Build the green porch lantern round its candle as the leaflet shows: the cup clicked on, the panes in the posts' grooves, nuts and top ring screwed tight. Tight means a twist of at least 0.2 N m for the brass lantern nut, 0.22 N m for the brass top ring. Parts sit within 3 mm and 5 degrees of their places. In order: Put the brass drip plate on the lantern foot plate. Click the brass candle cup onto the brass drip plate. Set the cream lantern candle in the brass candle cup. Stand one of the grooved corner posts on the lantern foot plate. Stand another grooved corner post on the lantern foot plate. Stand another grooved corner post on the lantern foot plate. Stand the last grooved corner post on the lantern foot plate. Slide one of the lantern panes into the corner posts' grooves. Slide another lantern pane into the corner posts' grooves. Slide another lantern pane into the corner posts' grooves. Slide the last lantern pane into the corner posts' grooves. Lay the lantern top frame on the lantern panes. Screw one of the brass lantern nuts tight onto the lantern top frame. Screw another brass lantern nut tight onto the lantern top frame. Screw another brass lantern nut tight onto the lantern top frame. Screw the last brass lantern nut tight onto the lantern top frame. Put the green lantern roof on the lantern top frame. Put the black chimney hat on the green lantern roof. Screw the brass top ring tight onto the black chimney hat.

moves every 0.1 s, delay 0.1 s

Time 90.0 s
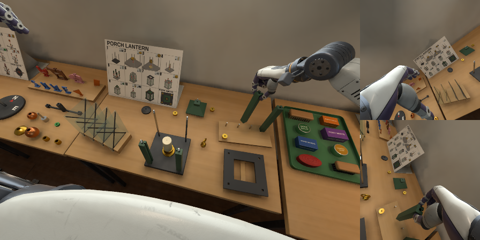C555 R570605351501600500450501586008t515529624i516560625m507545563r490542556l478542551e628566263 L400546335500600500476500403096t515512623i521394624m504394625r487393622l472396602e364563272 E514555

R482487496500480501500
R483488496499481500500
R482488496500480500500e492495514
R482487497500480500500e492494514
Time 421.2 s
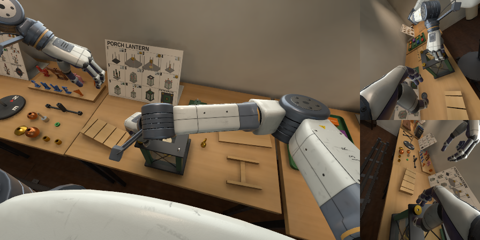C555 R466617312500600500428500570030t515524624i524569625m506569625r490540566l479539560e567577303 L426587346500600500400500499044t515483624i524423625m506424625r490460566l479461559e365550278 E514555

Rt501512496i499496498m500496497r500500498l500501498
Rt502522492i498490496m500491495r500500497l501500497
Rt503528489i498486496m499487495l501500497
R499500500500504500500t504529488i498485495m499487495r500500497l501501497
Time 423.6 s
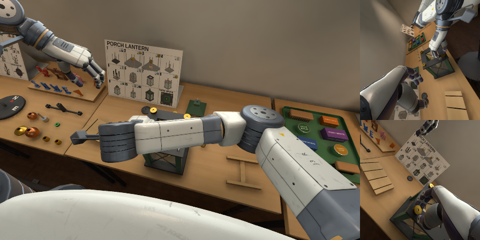C555 R466618312500600500502500600016t505531623i524564625m506562624r490543556l478542551e546584301 L426587346500600500400500499044t515483624i524423625m506424625r490460566l479461559e365550278 E514555

Rt508491501m500509501r500497503l501497503
Rt509492501i500504501m500505501r500499505l501498505
Rt505497501r500499503l500499503
R501501500500488500500t502500501r500501505l500500502
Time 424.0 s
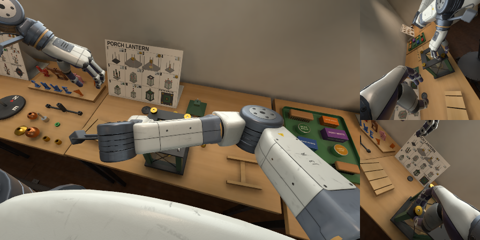C555 R466617312500600500503500600035t514521624i524571625m506572625r490541560l479539555e546584301 L426587346500600500400500499044t515483624i524423625m506424625r490460566l479461559e365550278 E514555

R501501500500466500500r500499505l500500502e533489506
R502500500500449500500
R503499500499443500500r500500502
R502499500500455501500r500500501l500500502e539485502
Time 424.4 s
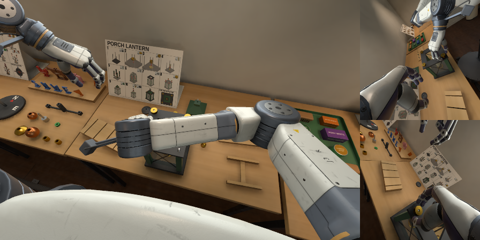C555 R466618312501600500462500593034t515522625i524571625m506571625r490540565l478539557e557580302 L426587346500600500400500499044t515483624i524423625m506424625r490460566l479461559e366550278 E514555

R500499500500476502500
hold
Rl501500501
Rt500512500i500489500m500489500
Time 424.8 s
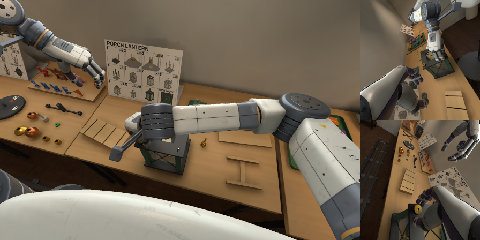C555 R466618311500600500428500569034t515522625i524571625m506571625r490540566l478539559e567576303 L426587346500600500400500499044t515483624i524423625m506424625r490460566l479461559e365550278 E514555

Rt501509498i500496499m500497499
Rt500504500i500496500m500497500
Rt500501500i500498500m500498500
Rt501513496i499491498m500493498r500500499l500500499
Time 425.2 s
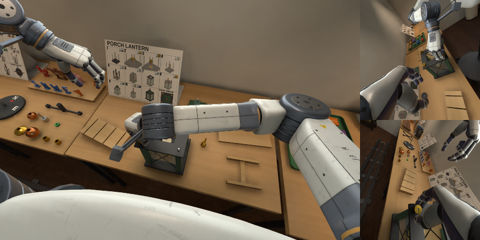C555 R466618311500600500428500570022t515529624i524566625m506566625r490540566l479539559e567576303 L426587346500600500400500499044t515483624i524423625m506424625r490460566l479461559e365550278 E514555

Rt503526490i498486495m500487495r500500497l500500497
Rt504533486i497483494m499486494
Rt503528489i498486495m499488495r500500497
R500499501500504499500t502521493i498489497m500491497r500500497l501501498
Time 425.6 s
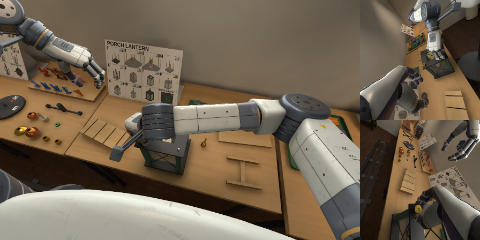C555 R466618311500600500428500570016t515531624i524563625m506563624r490540563l479539556e567576303 L426587346500600500400500499044t515483624i524423625m506424625r490460566l479461559e365550278 E514555

R499499501500512499500t503524491i498487496m500490496l501501498
R499499500500517500500t502520493i498489497m500493497r500500497l501501498
R499500500500519500500r500500497l500500498
R499500500500519500500t505522492i498489496m500491496l500500498
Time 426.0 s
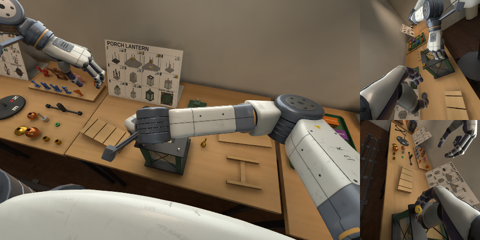C555 R466618311500600500438500579016t513531624i524563625m505562624r490540561l479540554e564577303 L426587346500600500400500499044t515483624i524423625m506424625r490460566l479461559e365550278 E514555

R499500501500520500500t507524491i497488496m500490496r500501497l500500498
R499500501500520500500l500501498
R499499501500520499500t510523492
R499499501500519499500
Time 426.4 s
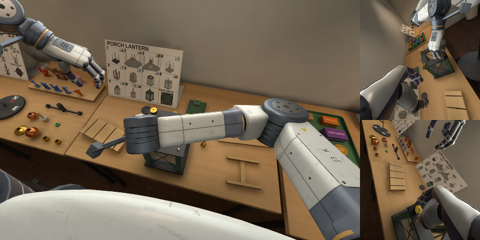C555 R466618311500600500466500594015t509532623i523562625m506562624r491541557l479541551e556581302 L426587346500600500400500499044t515483624i524423625m506424625r490460566l479461559e365550278 E514555

R499500500500519500500t512522492m500491496r499501499l500501500
R499500500501517500500
R499499500500512500500t515521493i499491497r499502499
R499499500500508500500
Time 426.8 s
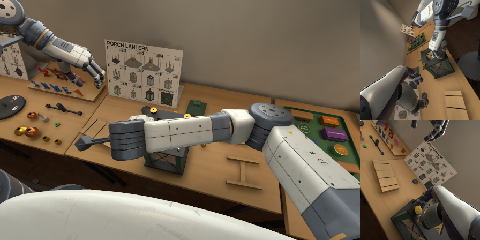C555 R466618311500600500487500599015t507532623i523561625m506562624r490542556l478542551e551583301 L426587346500600500400500499044t515483624i524423625m506424625r490460566l479461559e365550278 E514555

R498499500500507500500t516520493m499492497
R498500500500507499500t517520493e491498500
R498500500500507499500m500494497
R498499500500505500500t518519494i497491497m500495498
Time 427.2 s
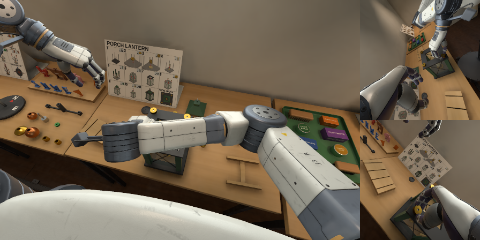C555 R466618311500600500498500600013t508532623i525561625m505560624r490543556l478542551e547583301 L426587346500600500400500499044t515483624i524423625m506424625r490460566l479461559e365550278 E514555

hold
R497499500500501500500
Rt517518494i497490496m500496498
hold
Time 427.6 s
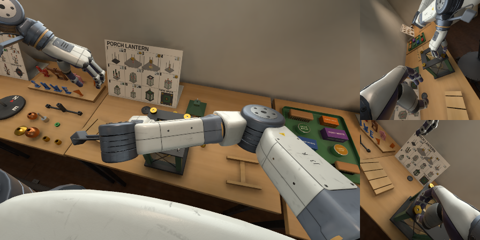C555 R466618311500600500502500600013t508532623i525562625m505560624r490543556l478542551e546583301 L426587346500600500400500499044t515483624i524423625m506424625r490460566l479461559e365550278 E514555

R499500500t517517494
hold
hold
hold
R500500500500500500500
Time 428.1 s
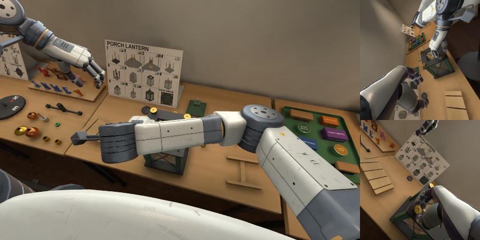C555 R466618311500600501502499600013t508532623i525562625m505560623r490543556l478542551e547583301 L426587346500600500400500499044t515483624i524423625m506424625r490460566l479461559e365550278 E514555

hold
hold
hold
R500500500500500500500
hold
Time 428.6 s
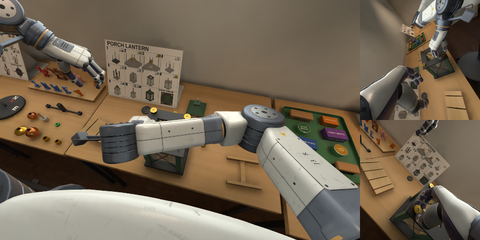C555 R467618311500600501502499600013t509533623i525563625m505560623r490543556l478542551e547583301 L426587346500600500400500499044t515483624i524423625m506424625r490460566l479461559e365550278 E514555

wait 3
Rt509509498i498494498m500498499
Rt501501500i500499500m500499500
Rt500498500i500502500m500502500
Rt500496500i500504500m500504500
Rt502490501i500509500m500511501r500499502l500499501
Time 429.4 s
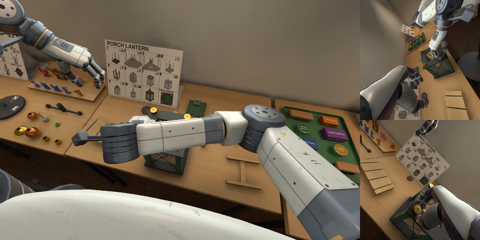C555 R467618311500600501501499600017t508531623i525565625m505561623r490543556l478542551e547583301 L426587346500600500400500499044t515483624i524423625m506424625r490460566l479461559e365550278 E514555

Rt505487501i499511500m500511501r500498504l501498503
Rt505491501i499507500m501509501r500499503l501498506
Rt504496500i499502500r500499506
hold
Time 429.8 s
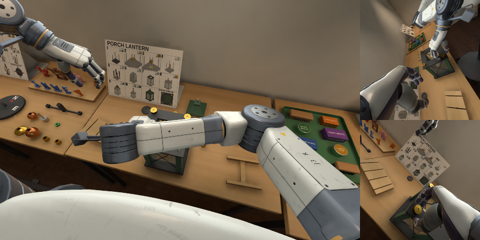C555 R467618311500600501502499600039t513519624i524575625m506573624r490541560l479540555e547583301 L426587346500600500400500499044t515483624i524423625m506424625r490460566l479461559e365550278 E514555

Rm500501501r500499505l500500502
Rt501500501r500500502l500500502
Rr500500502
hold
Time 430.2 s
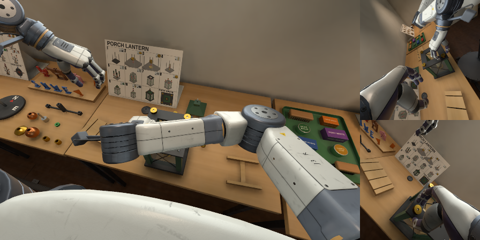C555 R467618311500600501502499600040t515519625i524574625m506574625r490540565l478540559e547583301 L426587346500600500400500499044t515483624i524423625m506424625r490460566l479461559e365550278 E514555

hold
hold
Rt500498500i500502500m500502500
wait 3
R499497500
R497490501499501500500e496486505
R497477501e495468511
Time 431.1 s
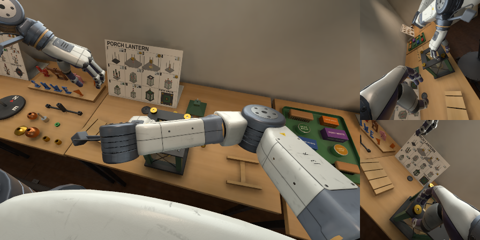C555 R467617311500600501502499600043t515518625i524576625m506576626r490540566l478540559e547583301 L426587346500600500400500499044t515483624i524423625m506424625r490460566l479461559e365550278 E514555

R498461501e497450515
R500450500e498439514
R500446500e499435510
R500445500e500432505 Le500500501
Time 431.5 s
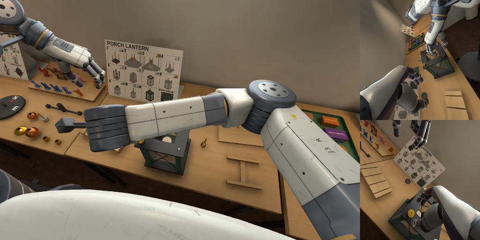C555 R466601311500600500503500600043t515518625i524576625m506576626r490540566l478540559e546558307 L426587346500600500400500499044t515483624i524423625m506424625r490460566l479461559e365550278 E514555

R500445500e501429499
R500455500e503444496
R500476500e501469496
Re501492499
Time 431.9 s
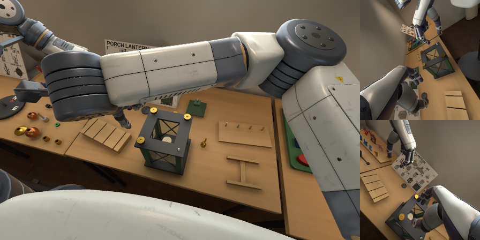C555 R466580312500600500503500600043t515518625i524576625m506576626r490540566l478540559e546536306 L426587346500600500400500499044t515483624i524423625m506424625r490460566l479461559e365550278 E514555

R500500501
R500500501
hold
R500504499e500504500 L500503500e500504500
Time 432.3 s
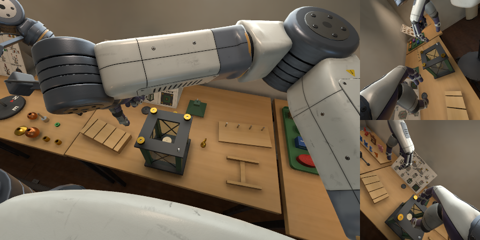C555 R466580312500600500503500600043t515518625i524576625m506576626r490540566l478540559e546536306 L426587346500600500400500499044t515483624i524423625m506424625r490460566l479461559e365550278 E514555

R500511500e500510500 L500510500e500511500
R500519500e500518500 L500518500e500518500
R500524501e500523500 L500525500e500521499
R500526501e500524500 L500527500e500522499
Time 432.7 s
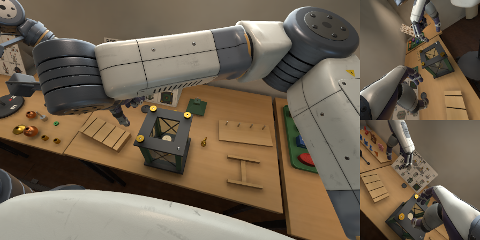C555 R466581312500600500503500600043t515518625i524576625m506576626r490540566l478540559e546538306 L426588346500600500400500499044t515483624i524423625m506424625r490460566l479461559e365552278 E514555

R500525500e500524500 L500525500e500523500
R500525499e500524500 L500524500e500523500
R500522500e500523500 L500522500e500523500
R500522500e500523500 L500522500e500523500
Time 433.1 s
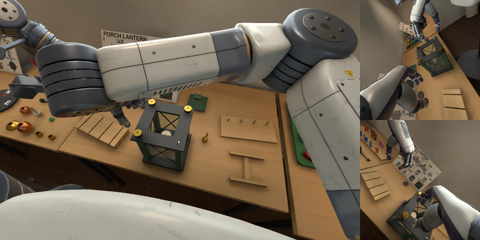C555 R466582312500600500503500600043t515518625i524576625m506576626r490540566l478540559e546537306 L426589346500600500400500499044t515483624i524423625m506424625r490460566l479461559e365550278 E514555

R500523500e500523500 L500523500e500523500
R500521500e500522500 L500521500e500522500
R500515500e500518499 L500515500e500522501
R500507500e499509499 L500507500
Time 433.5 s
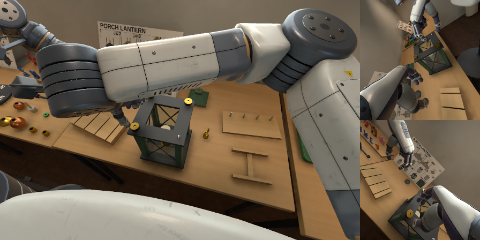C555 R466581312500600500503500600043t515518625i524576625m506576626r490540566l478540559e546537306 L426588346500600500400500499044t515483624i524423625m506424625r490460566l479461559e365551278 E514555

Re500503500
hold
hold
hold
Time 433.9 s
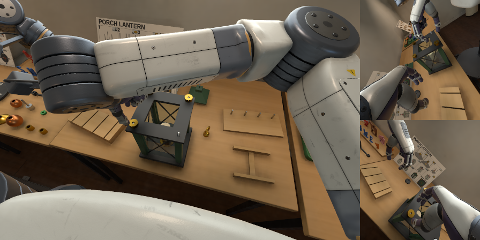C555 R466580312500600500503500600043t515518625i524576625m506576626r490540566l478540559e546536306 L426587346500600500400500499044t515483624i524423625m506424625r490460566l479461559e365550278 E514555

hold
R508498520500494500500t500501500i500499500m500499500e519484498
R516496540500487500500e538473496 L500500500
R522495553500483500500e545481496
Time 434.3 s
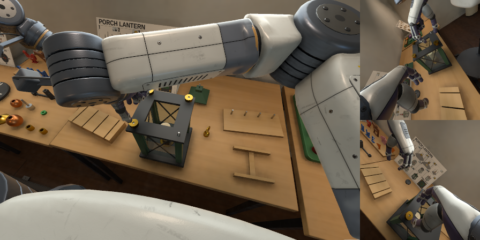C555 R469579319501600500494500600042t515518625i524576625m506576625r490540566l478540559e553530306 L426587346500600500400500499044t515483624i524423625m506424625r490460566l479461559e366550278 E514555

R524498555500482501500
R524505554500482501500
R524513554501482500500
R523521551501481500500
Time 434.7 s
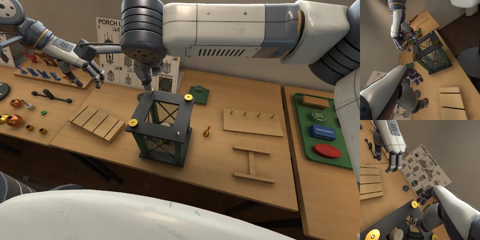C555 R477580338500600499472501596042t515518625i524575625m506575625r490540566l478540559e565532305 L426587346500600500400500499044t515483624i524423625m506424625r490460566l479461559e365550278 E514555

R522528549501481501500e522526500
R520535546500482501500
R517539542501482501500
R515544539501482500500
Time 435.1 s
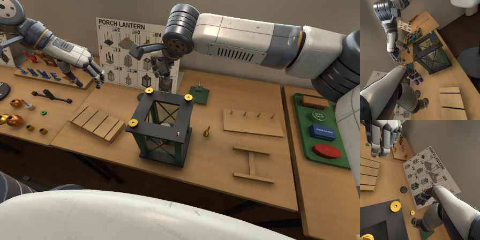C555 R485592358500600499448501585042t515518625i524575625m506575625r490540566l478540559e575543305 L426587346500600500400500499044t515483624i524423625m506424625r490460566l479461559e365550278 E514555

R513546535501482500500
R511550532500482500500
R509552529500482501500
R507554525501482501500
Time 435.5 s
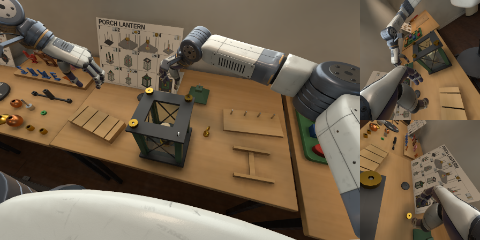C555 R490612372501600499428501569042t515518625i524575625m506575625r490540566l478540559e574557305 L426587346500600500400500499044t515483624i524423625m506424625r490460566l479461559e365550278 E514555

R506554520501482500500
R504549513501485500500e475528497
R502539506501490500500
R501523502501494500500
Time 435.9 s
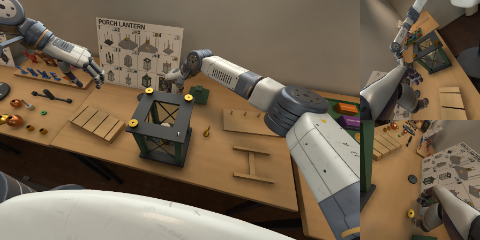C555 R493633379500600500414500551042t515518625i524575625m506575625r490540566l478540559e564572304 L426587346500600500400500499044t515483624i524423625m506424625r490460566l479461559e365550278 E514555

hold
hold
hold
hold
R500504501
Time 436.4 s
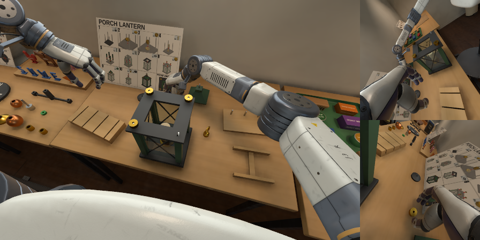C555 R493636379500600500412500548042t515518625i524575625m506575625r490540566l478540559e561575304 L426587346500600500400500499044t515483624i524423625m506424625r490460566l479461559e365550278 E514555

R501510503
R500516502
R500519501
R500515500
